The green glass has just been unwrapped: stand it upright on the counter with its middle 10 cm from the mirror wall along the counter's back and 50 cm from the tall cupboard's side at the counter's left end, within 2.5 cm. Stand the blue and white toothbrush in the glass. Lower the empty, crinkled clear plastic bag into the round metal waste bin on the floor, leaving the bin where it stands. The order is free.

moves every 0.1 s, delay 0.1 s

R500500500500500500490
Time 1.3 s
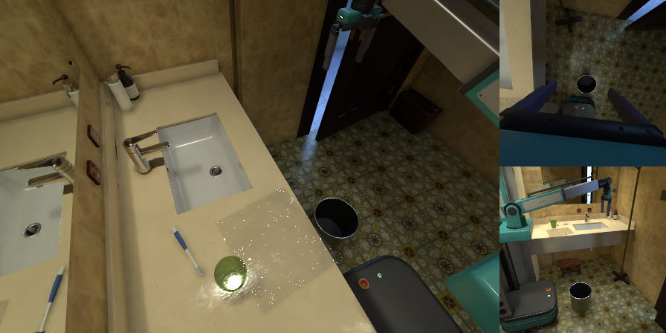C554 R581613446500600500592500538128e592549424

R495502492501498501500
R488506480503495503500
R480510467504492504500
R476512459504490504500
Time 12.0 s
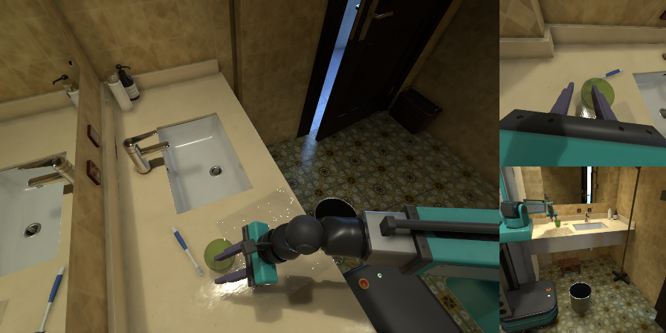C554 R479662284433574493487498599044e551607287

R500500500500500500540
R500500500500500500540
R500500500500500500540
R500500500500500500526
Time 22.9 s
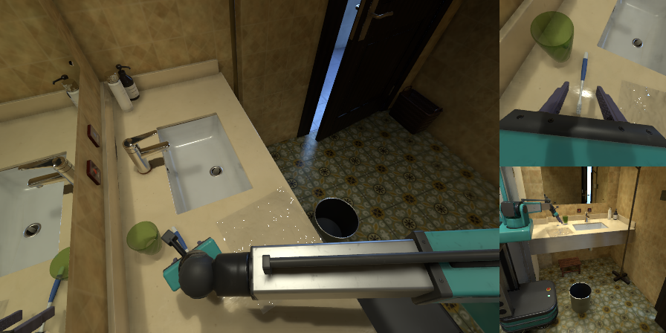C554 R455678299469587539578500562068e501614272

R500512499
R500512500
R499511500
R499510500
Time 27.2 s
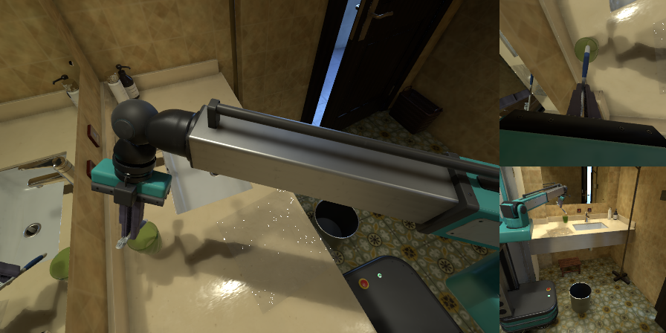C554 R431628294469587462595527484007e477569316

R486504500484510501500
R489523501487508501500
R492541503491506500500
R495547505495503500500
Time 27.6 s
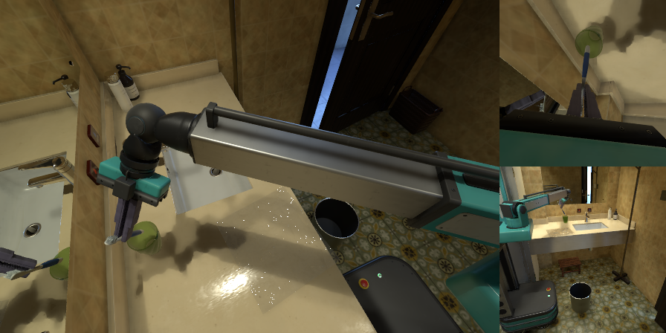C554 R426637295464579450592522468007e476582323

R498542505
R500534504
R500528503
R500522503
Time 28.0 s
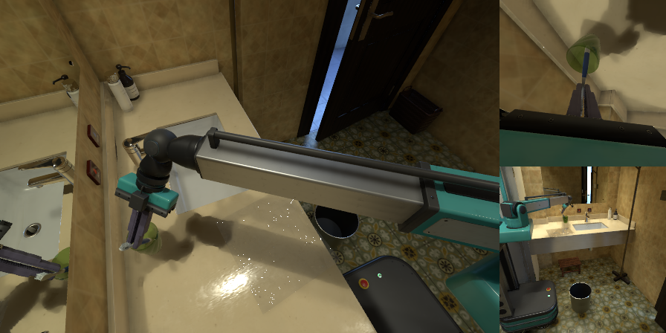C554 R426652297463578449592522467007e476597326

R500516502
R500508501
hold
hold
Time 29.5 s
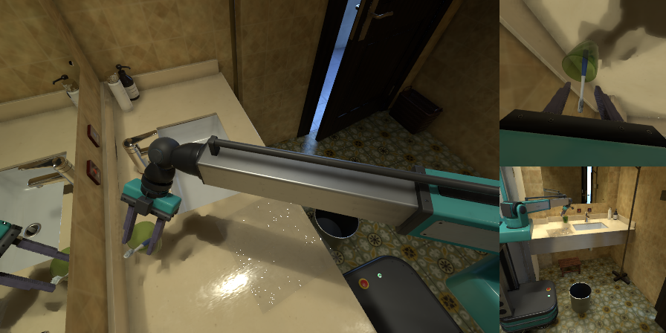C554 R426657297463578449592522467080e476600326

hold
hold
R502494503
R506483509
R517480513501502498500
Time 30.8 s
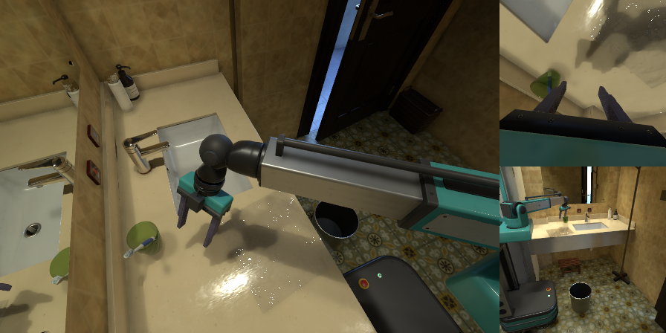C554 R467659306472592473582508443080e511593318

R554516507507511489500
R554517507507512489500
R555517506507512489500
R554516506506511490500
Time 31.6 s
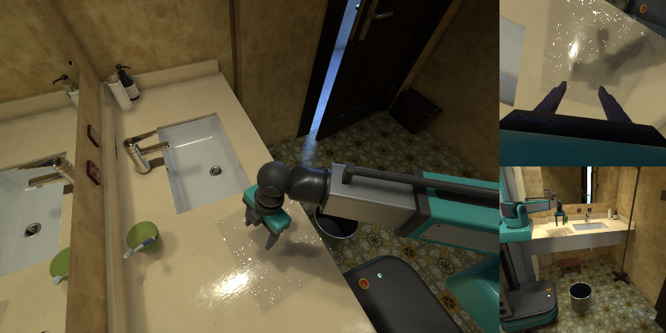C554 R511672311494600496561500421080e539600308

R528507502504505495500
R519504502503504496500
R508502501
hold
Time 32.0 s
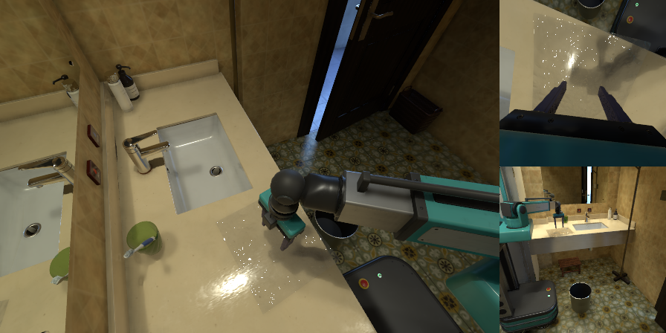C554 R519674312500600500556501417080e543601305

R500500500
hold
R500501500
R500510500
R499519499
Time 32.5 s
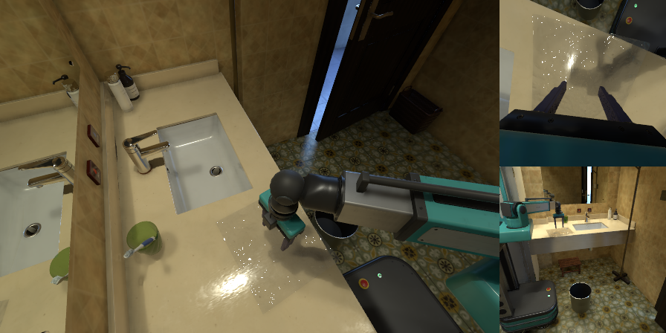C554 R519675312500600500556500417080e543602305

R499522500
R499521500
R500516500
R500512500
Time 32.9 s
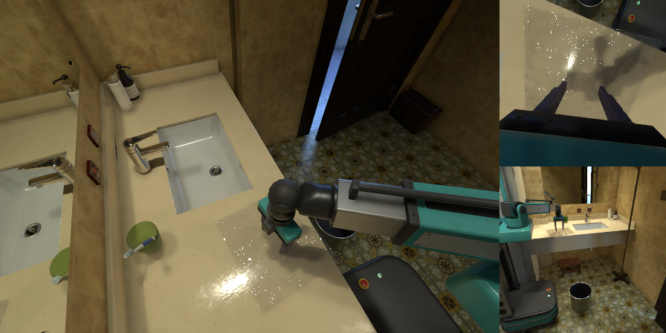C554 R519684312500600500556500417080e543610305

R500509500
R500507500
hold
hold
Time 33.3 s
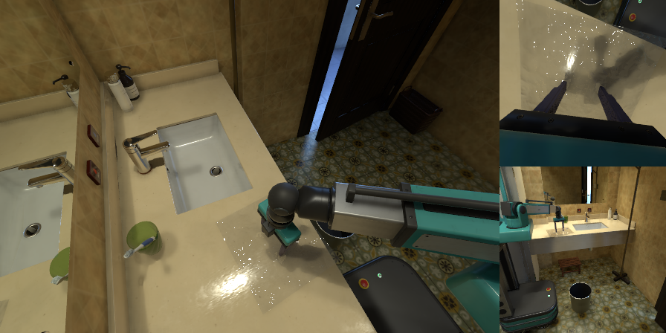C554 R519686312500600500556500417080e543612306

hold
R500503500500500500490
R500503500500500500490
R500503500500500500490
R500503500500500500490
R500503500500500500490
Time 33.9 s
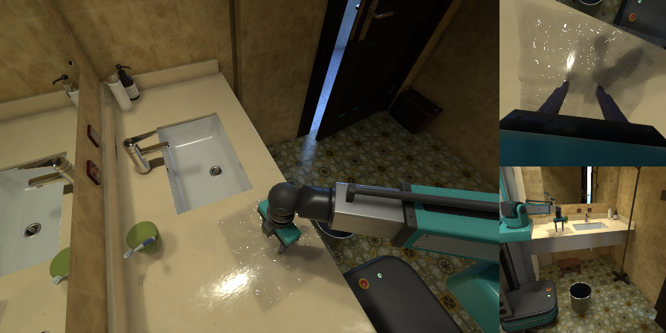C554 R519686312500600500556500417070e543612306

R500503500500500500490
R500503501500500500490
R500503501500500500490
R500503500500500500490
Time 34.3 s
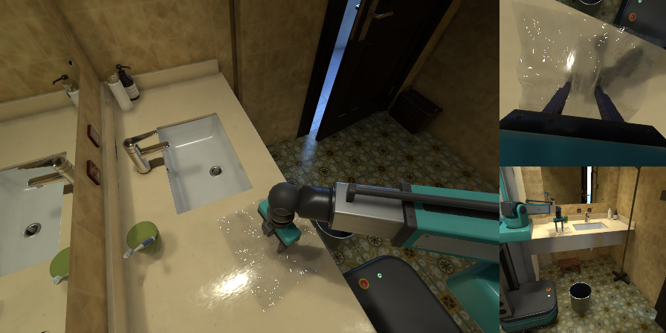C554 R519686312500600500556500417052e543612306

R500503500500500500490
R500503500500500500490
R499503500500500500490
R499503500500500500490
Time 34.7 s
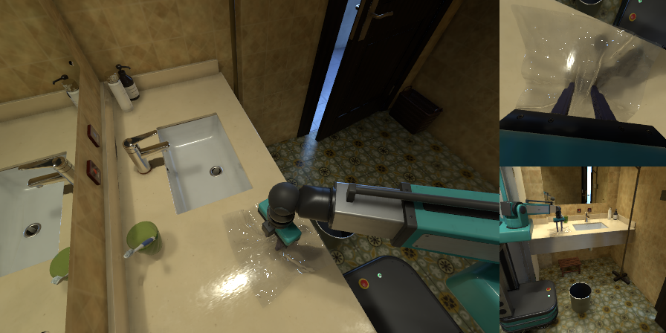C554 R519686312500600500556500417034e543612306

R500503500500500500490
R500503500500500500490
R500503500500500500490
R500503501500500500490
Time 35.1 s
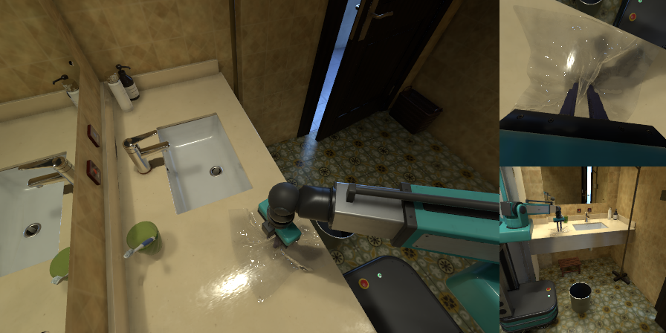C554 R519686312500600500556500417016e543612306

R500503501500500500493
hold
R500503500500500500497
hold
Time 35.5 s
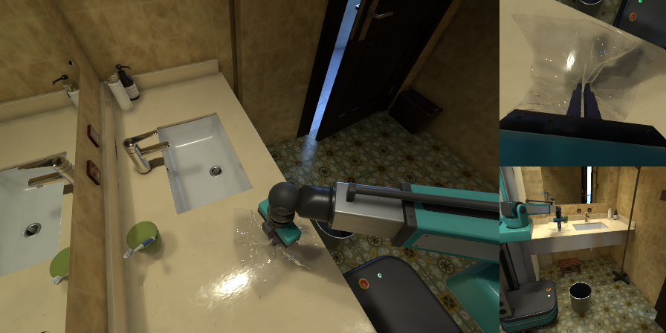C554 R519686312500600500556500417003e543612306

R500503500500500500505
hold
R500500500
hold
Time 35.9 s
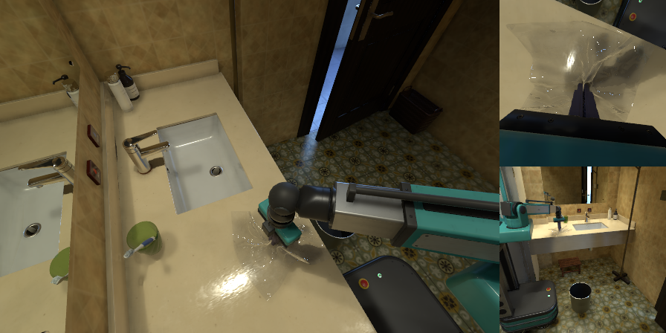C554 R519686312500600500556500417005e543612306

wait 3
R500500500500500500497
hold
hold
R499501500500500500509
hold
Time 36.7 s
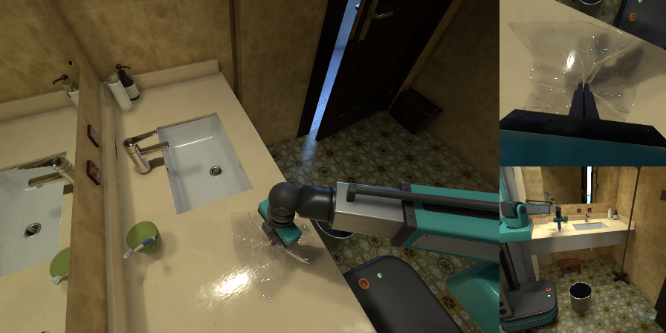C554 R519686312500600500556500417002e543612306

hold
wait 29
R500500501500500500497
hold
hold
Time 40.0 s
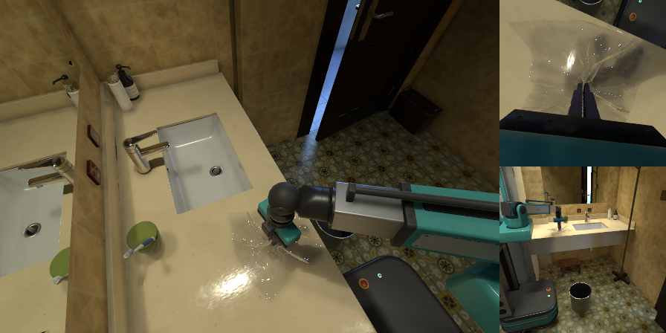C554 R519686312500600500556500417004e543612306

R500501500500500500507
hold
R500500500500500500507
R500496500
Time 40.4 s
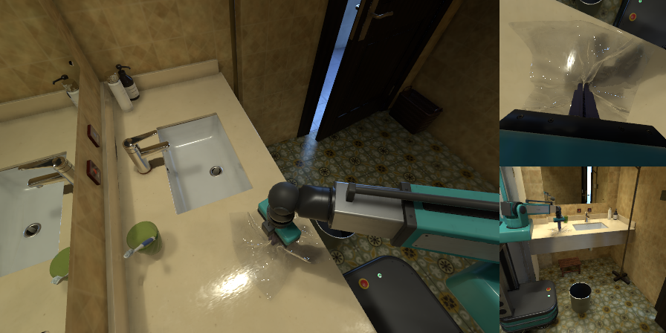C554 R519686312500600500556500417002e543612306

R500487499
R501474499
R501463501
R502456503
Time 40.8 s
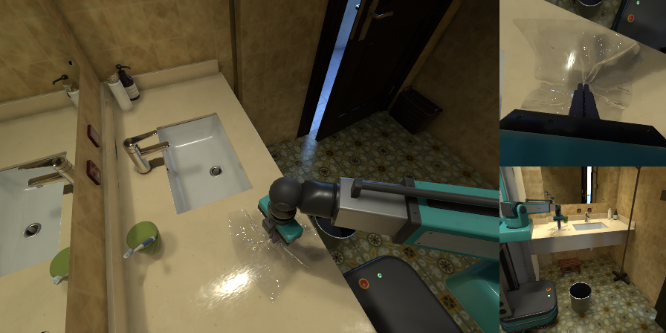C554 R519676312500600500556500417002e543603306

R504454506
R506456509
R508461513
R509467515
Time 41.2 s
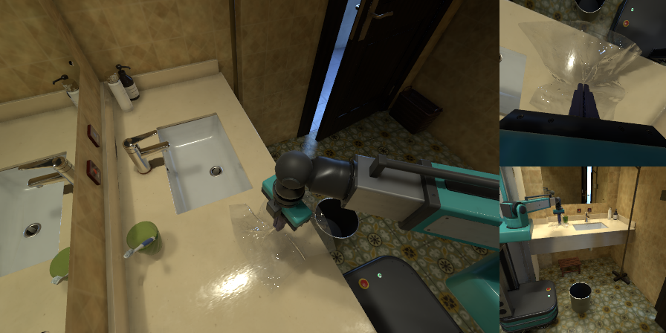C554 R521658315499600500557500418002e546588309

R510474515
R508482512
R504491507
hold
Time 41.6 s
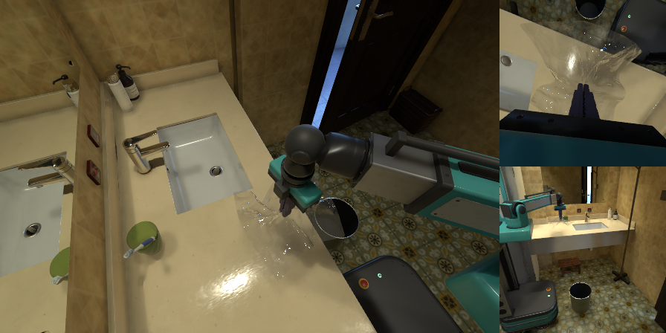C554 R524650320500600500556500417002e548581313

hold
hold
hold
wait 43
R511500512
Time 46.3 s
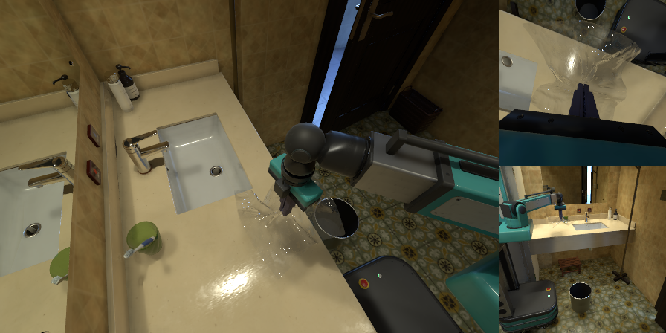C554 R524650320500600500556500417002e548581313

R522500524
R529499536
R530499543
R528498547501500499500
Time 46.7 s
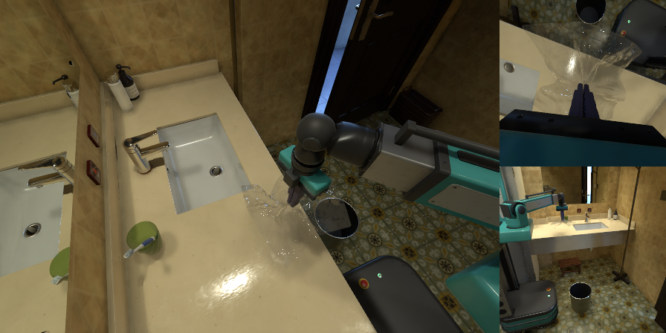C554 R533649332499600499556500417002e558581324

R528498548
R531498546
R535499543
R537500542
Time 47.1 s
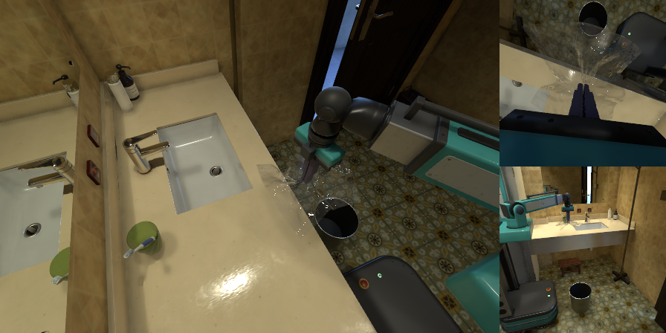C554 R546649351500600500557500418002e569580340

R538501542
R539503541
R540505540
R540507538
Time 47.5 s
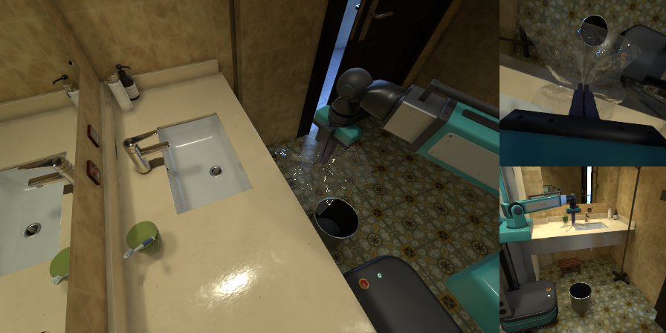C554 R562650369500600500557500418002e583581354

R541509536
R541511534
R541514533
R542518532
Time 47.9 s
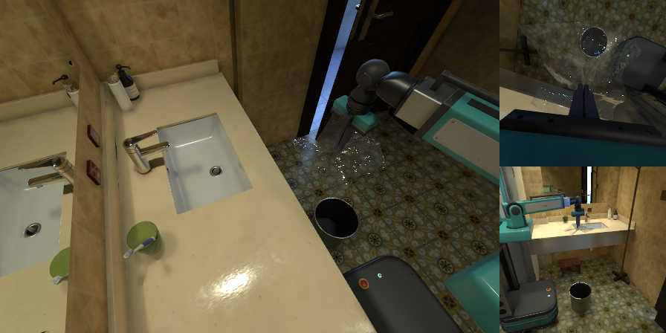C554 R580654384500600500556500417002e597585366

R543522530
R543526527
R542530524
R538535520
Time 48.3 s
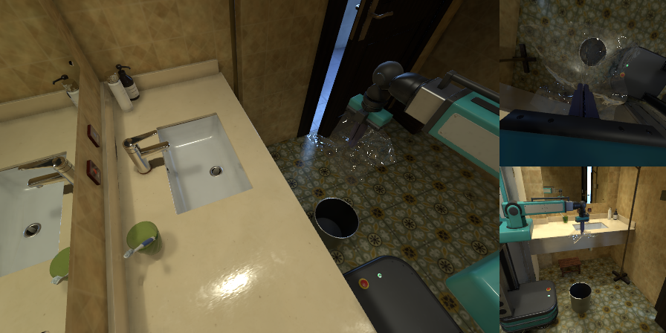C554 R598664396500600500556500417002e612594375

R535539515
R531544511
R528547508
R525549504
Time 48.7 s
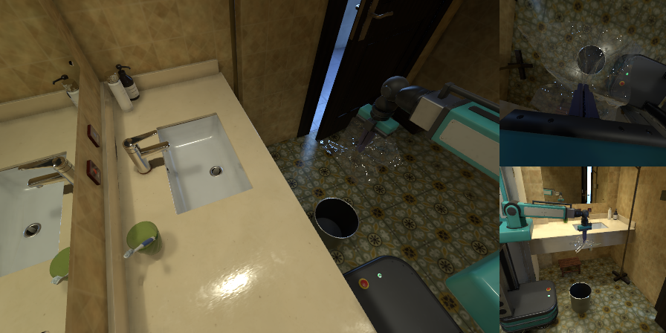C554 R612682402500600500557500418002e623610380

R521551501
R518553498
R515554495
R511554493
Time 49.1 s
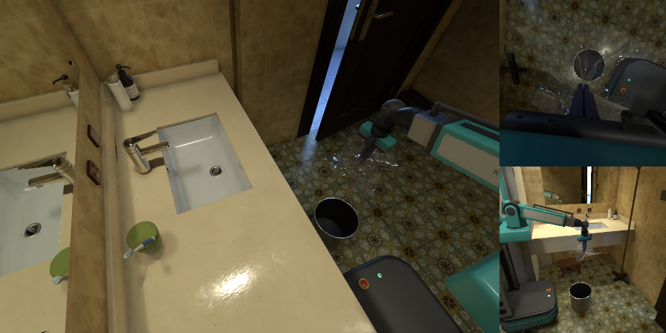C554 R621704402500600500557500418002e629628380

R508553492
R506554492
R505554492
R504554491
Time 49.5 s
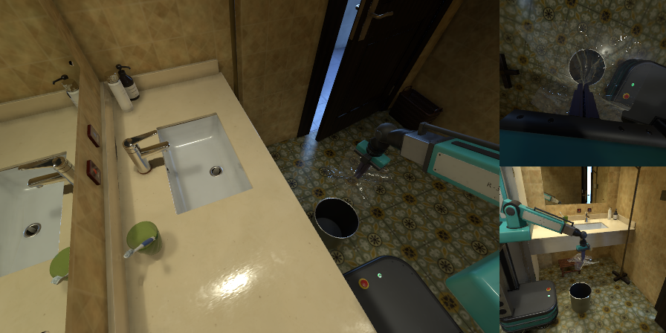C554 R624727399500600500556500417002e631648378

R503554491
R502554492
R500554493
R500554495
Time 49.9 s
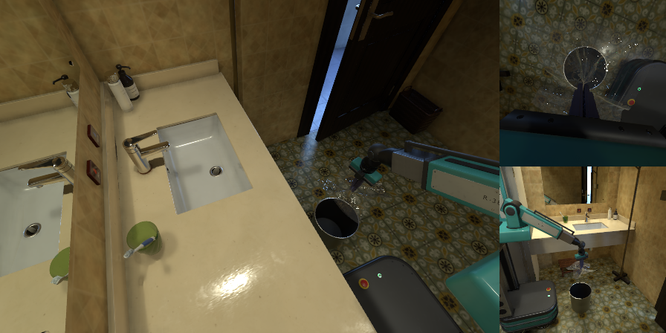C554 R625751395500600500556500417002e631669376

R501555497
R501556498
R500556499
R499555500
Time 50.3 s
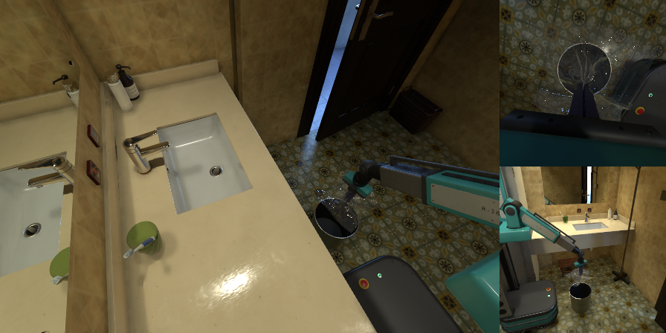C554 R625774394500600500556500417002e631690377

R499553499
R499548498
R499542498
R499534500
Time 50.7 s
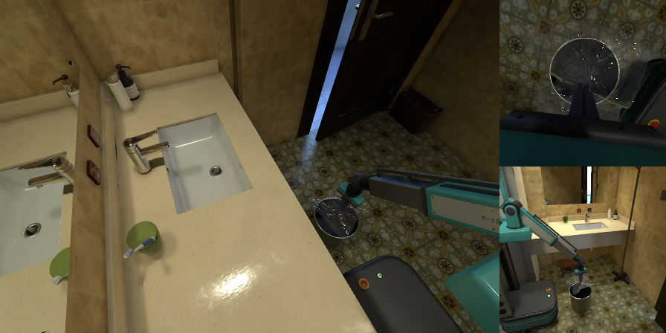C554 R625796394500600500557500417002e630710378

R500527500
R500515501
hold
hold
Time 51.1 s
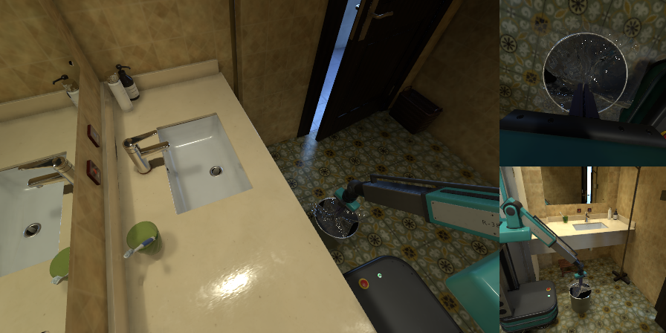C554 R625806394500600500557500417002e630717378

hold
hold
hold
hold
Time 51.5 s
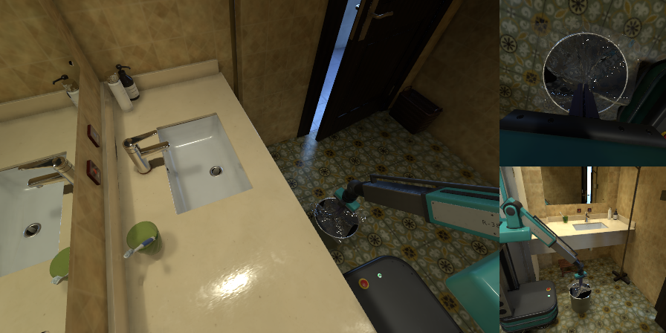C554 R625806394500600500556500417002e630717378

hold
hold
R500502500
R500507500e500507500
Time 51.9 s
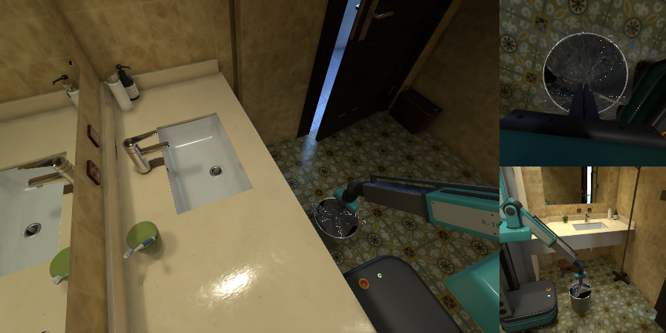C554 R625806394500600500556500417002e630717378

R500512500e501513499
R500517500e501517500
R500520500e501520500
R500523500e500523500
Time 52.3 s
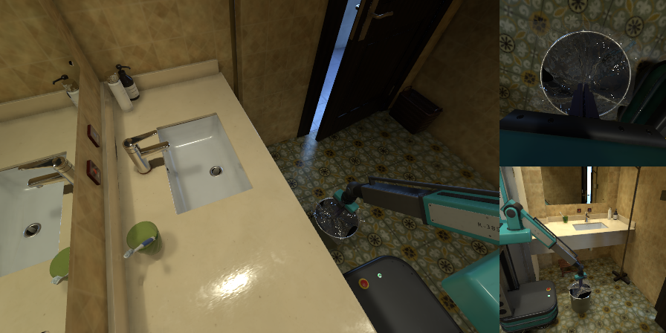C554 R625812394500600500556500417002e630724378

R500525500e500525500
R500524500e500524500
R500524500e501524500
R500523500e501523500
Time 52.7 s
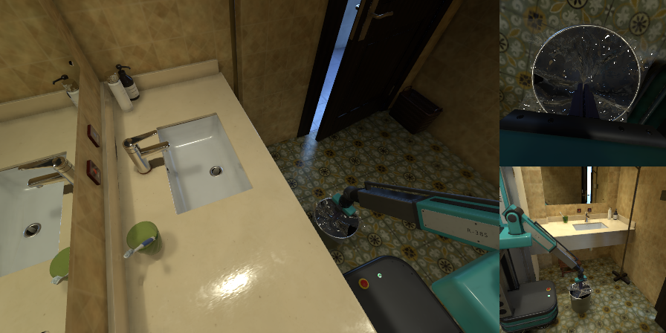C554 R625822394500600500556500417002e630734378

R500521500e500521500
R500520500e500520500
R500522500e500522500
R500523500e500523500
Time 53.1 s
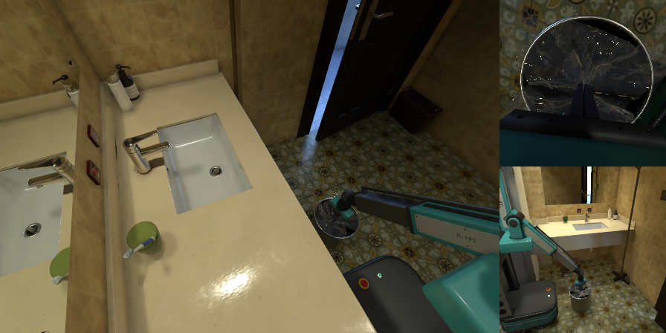C554 R625831394500600500557500417002e630743378

R500523500e500523500
R500523500e500523500
R500524500e500524501
R500523500e500523500
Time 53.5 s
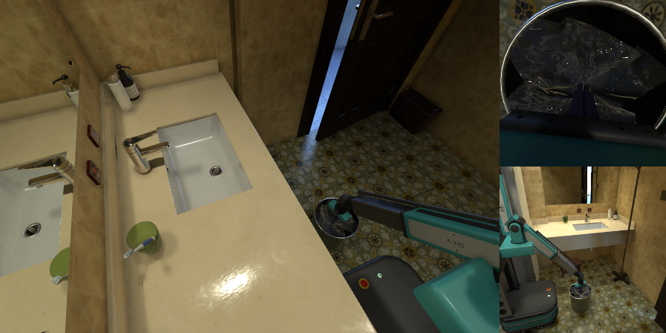C554 R625841394500600500556500417002e630753378

R500522500e500522500
R500522500e500522500
R500522500e500522500
R500521500e500521500
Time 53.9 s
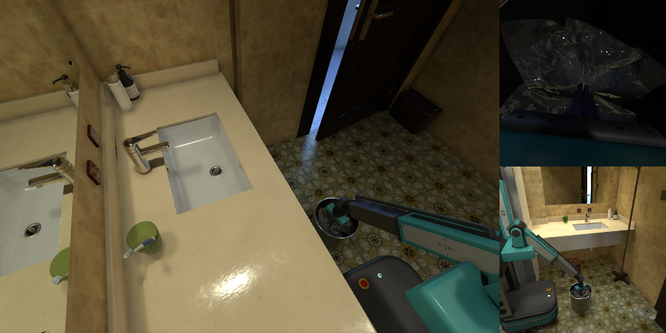C554 R625851394500600500556500417002e630763378

R500520500e500521500
R500521500e500521500
R500520500e500520501
R500516500e500516501
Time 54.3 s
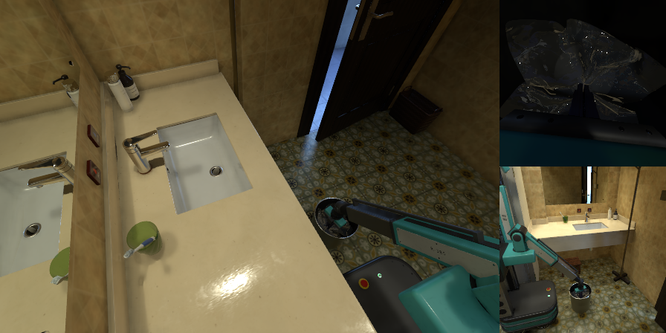C554 R625859394500600500556500417002e630771378

R500511500
Re500505501
hold
hold
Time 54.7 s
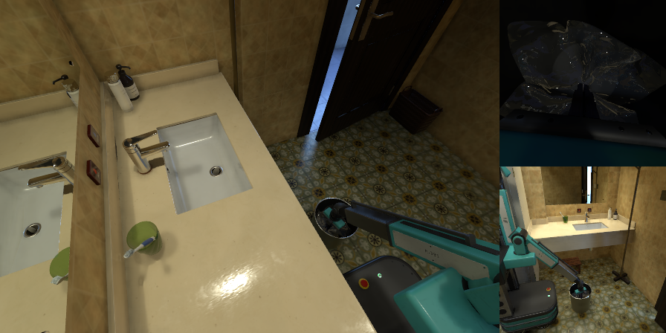C554 R625863394500600500556500417002e630774378

hold
hold
R500501500
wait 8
R500500500500500500540
R500500500500500500540
R500500500500500500540
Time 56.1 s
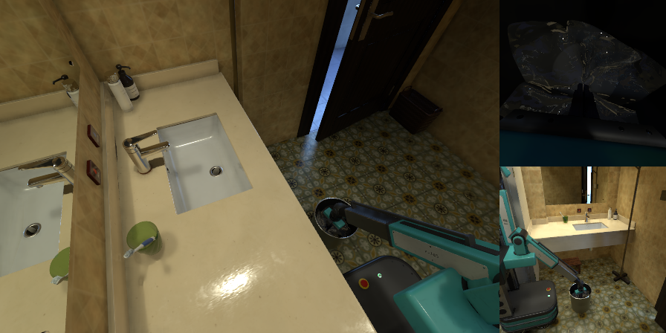C554 R625863394500600500556500417002e630774378

R500500500500500500540
R500500500500500500540
hold
hold
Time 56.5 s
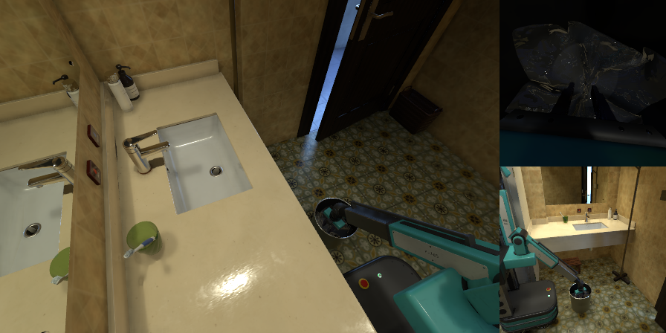C554 R625863394500600500556500417042e630774378

hold
hold
hold
R500499500
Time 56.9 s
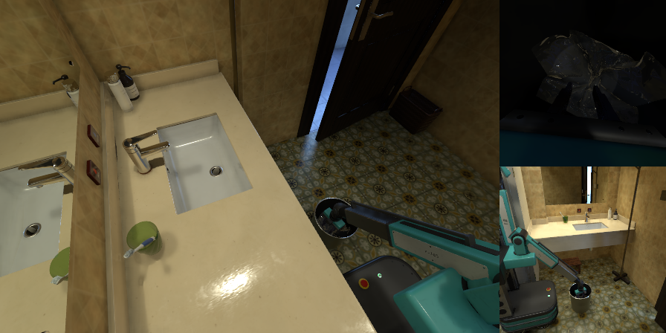C554 R625863394500600500556500417051e630774378

R500489500
R500475500
R500460500
R500451501
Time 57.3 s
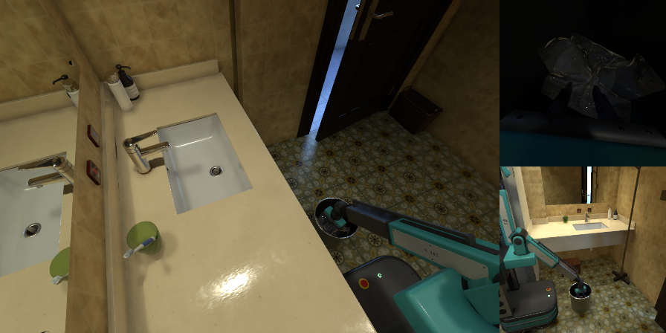C554 R625854394500600500556500417051e631765377

R500445501
R501443501
R502443500
R502444501
